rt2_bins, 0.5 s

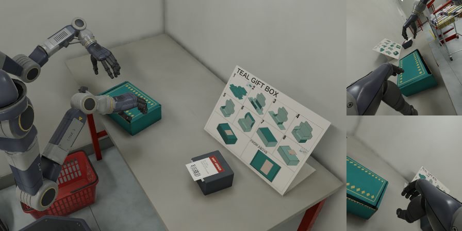R 500 -95 957, 39 -2 -92, 92 -3 39, 37, tips 15 21 125, 21 73 125, 4 73 125, -12 73 122, -28 75 109. L 560 241 931, 3 -26 -96, -21 94 -26, 96, tips 15 15 122, 21 -104 125, 4 -109 124, -13 -110 120, -28 -106 101. Base. Camera 21 -927 1774, 47 59 -66, 78 -63 0

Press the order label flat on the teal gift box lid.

0 117 70 128 128 100 119 157 128 128 128 128 128 128 128 128 128 128 128 128 128 128 128 154 114 151 138 126 172 0 128 128 128 128 128 128 128 128 128 128 128 128 128 129 129 128 128 128
